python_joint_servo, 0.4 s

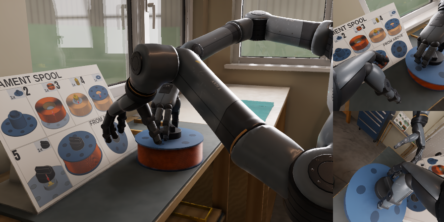R joints 96 44 -92 96 122 -41 -33, 544 65 95, 0 0 -100, 0 100 0, 83, tips 17 -3 124, 28 97 125, 6 96 125, -13 40 67. L joints 16 55 -6 122 62 -76 34, 556 241 132, -5 -30 -95, -99 17 0, 96, tips 17 13 122, 29 -106 123, 6 -107 125, -18 -107 121. Torso joints 573. Camera 212 872 361, 38 -90 -23, -92 -39 -1
right.servo_j([1.678, 0.773, -1.603, 1.680, 2.131, -0.714, -0.583])
right.gripper.move(0.083)
right.move_thumb(0.017, -0.003, 0.124)
right.move_index(0.028, 0.097, 0.125)
right.move_middle(0.006, 0.096, 0.125)
right.move_ring(-0.013, 0.040, 0.067)
left.servo_j([0.284, 0.963, -0.098, 2.136, 1.090, -1.331, 0.590])
left.gripper.move(0.096)
left.move_thumb(0.017, 0.013, 0.122)
left.move_index(0.029, -0.106, 0.123)
left.move_middle(0.006, -0.107, 0.125)
left.move_ring(-0.018, -0.107, 0.121)
torso.move(0.573)

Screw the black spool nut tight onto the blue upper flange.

right.servo_j([1.676, 0.772, -1.603, 1.679, 2.130, -0.713, -0.583])
right.gripper.move(0.075)
right.move_thumb(0.017, 0.000, 0.124)
right.move_index(0.028, 0.092, 0.125)
right.move_middle(0.006, 0.092, 0.125)
right.move_ring(-0.013, 0.040, 0.066)
left.move_thumb(0.017, 0.012, 0.122)
left.move_middle(0.006, -0.106, 0.124)
left.move_ring(-0.018, -0.106, 0.121)
